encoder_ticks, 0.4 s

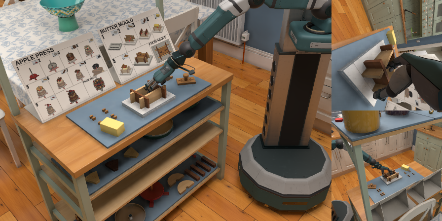R joints 78 71 61 -1 -45, 213 -759 74, -35 -41 -84, 73 -68 3, 75, tips 15 1 124, 21 91 126, 4 92 125. Torso joints 706. Base. Camera 1629 -604 961, -81 -6 -59, -5 100 -4
2931,2854,2744,2039,1533,75,15,1,124,21,91,126,4,92,125,706,0,0,2048

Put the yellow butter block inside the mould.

2931,2833,2756,2048,1533,75,15,2,124,21,91,126,4,92,125,706,0,0,2048
